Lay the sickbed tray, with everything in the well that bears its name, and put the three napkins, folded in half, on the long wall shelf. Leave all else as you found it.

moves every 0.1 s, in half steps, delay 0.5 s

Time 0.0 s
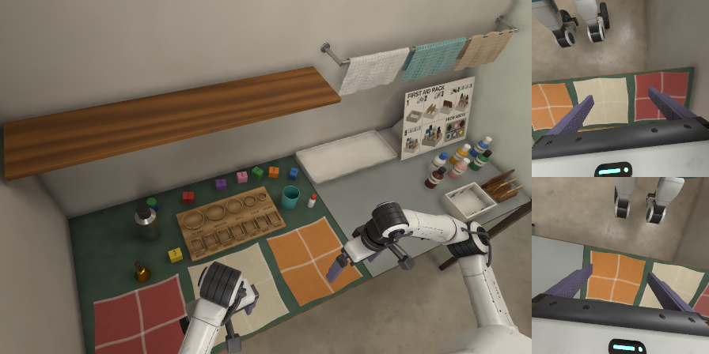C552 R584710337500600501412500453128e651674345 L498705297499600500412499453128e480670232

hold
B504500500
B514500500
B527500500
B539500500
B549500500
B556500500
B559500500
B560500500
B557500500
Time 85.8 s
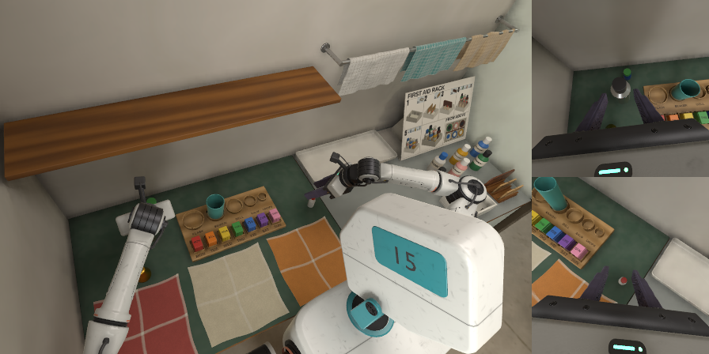C552 R570735419460587529559500581055e672680387 L437712371474582551588499547061e449675264

R500536500
R502526501
R500514500500500500505
R500504500
hold
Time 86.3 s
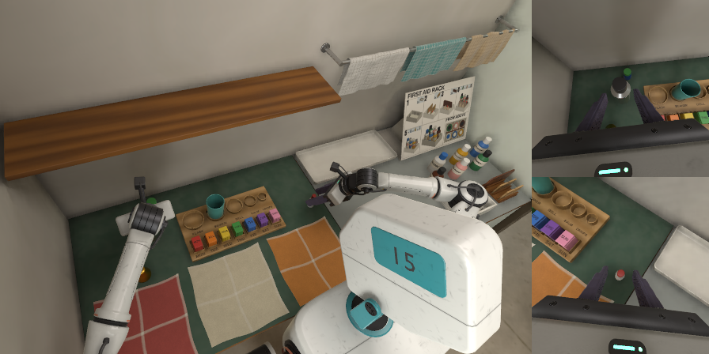C552 R572747420460587530560500580058e674683386 L437713371473582551588500547061e449675264

R500500500500500500465
hold
hold
hold
hold
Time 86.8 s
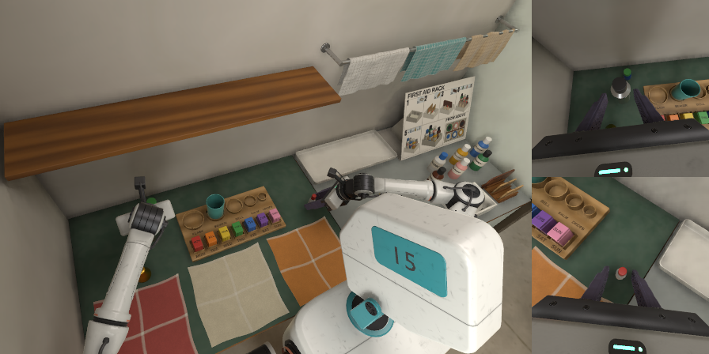C552 R573753420461587530560500580053e673686387 L437713371473582551588500547061e449675264

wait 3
R501488503
R501474503
R496460502
R486454503
R462460505
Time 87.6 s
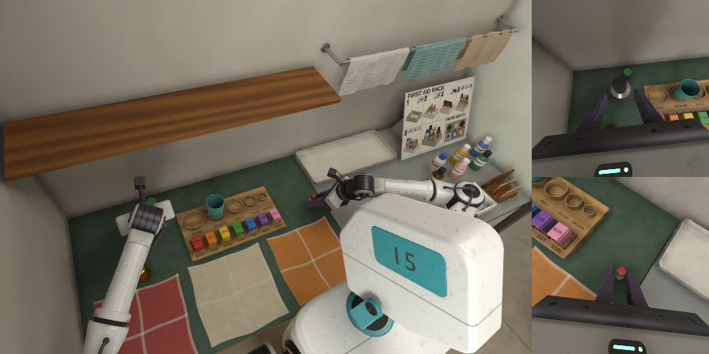C552 R573753420461587530560500580023e673686387 L437713371473582551588500547061e449675264

R438474506
R420486508e425476534
R414494506
R412496505
R412500505
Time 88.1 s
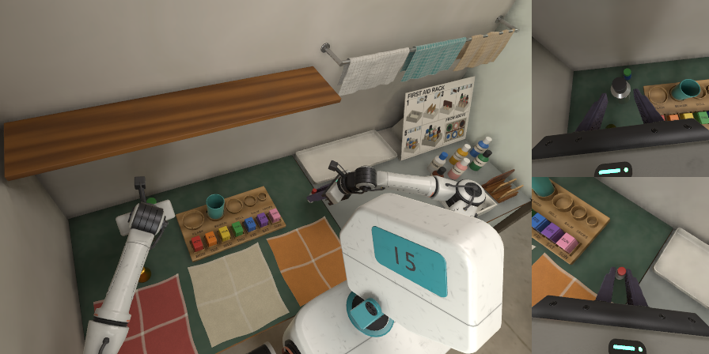C552 R570744421460587530560500580023e672683387 L437712371473582551588500547061e449675264

R411498507
R414498506
R424504505
R438510502
R458514500
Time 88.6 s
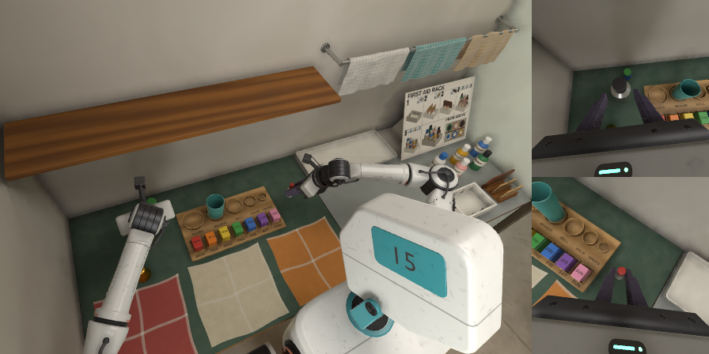C552 R548741422461587529560500580023e652678396 L437713371473582551588500547061e449675264

R478516498
R491510499
hold
hold
R502506501
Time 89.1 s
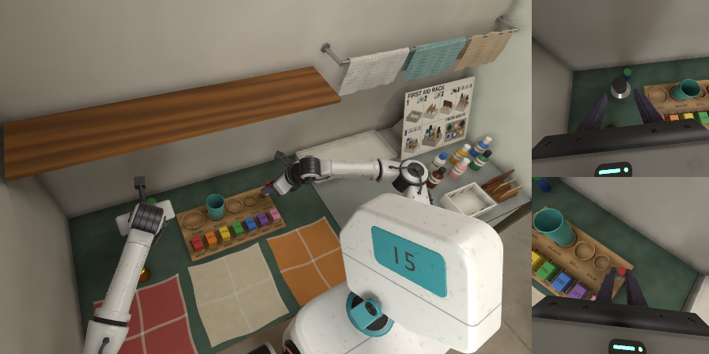C552 R527742423461587529560500580023e630679398 L437713371473582551588500547061e449675264

R500514500
R500516500e500500500
R501516498
R500514500
R502514501
hold
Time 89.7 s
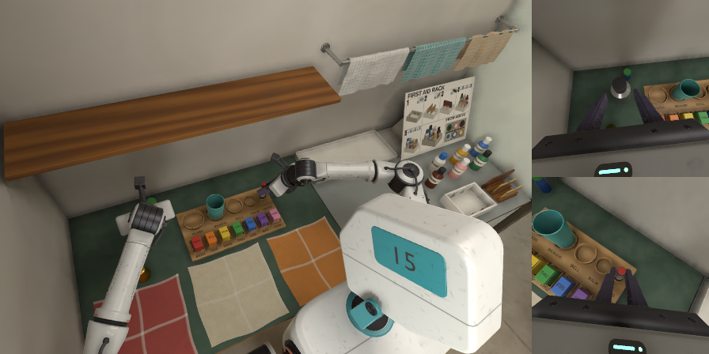C552 R525745423461587530560500580023e627680398 L437713371473582551588500547061e449675264

R499504502
hold
hold
R500500500500500500521
hold
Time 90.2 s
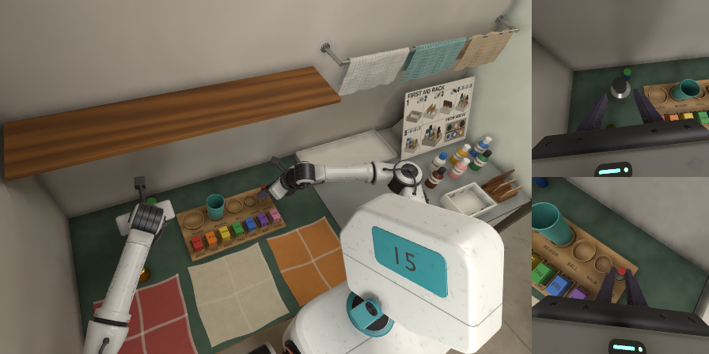C552 R525749423461587530560500580023e627681399 L437712371473582551588500547061e449675264

hold
hold
hold
hold
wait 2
R500486500
